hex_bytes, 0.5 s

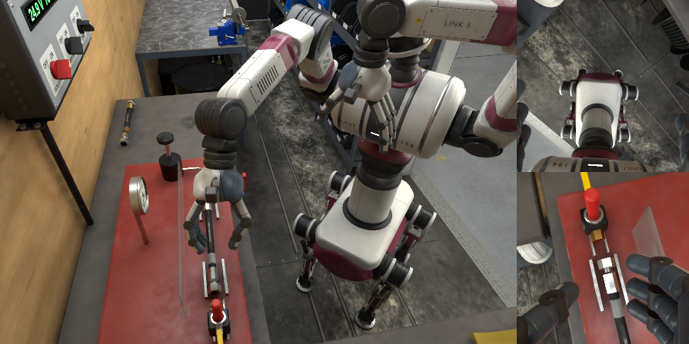R -77 546 412, -5 87 -49, -100 -6 -1, 41, tips 0 -30 145, 23 29 147, 0 28 147, -23 29 147. L 201 418 605, 0 100 0, -82 0 57, 126, tips 0 76 145, 23 -74 147, 0 -74 147, -23 -74 147. Camera 751, 0 67 75, 100 0 0

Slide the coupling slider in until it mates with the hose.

9F47B79907EFAB78FCAA6800800800800800800800800800800800800800800800800800800000800800800800800800800800800800800800
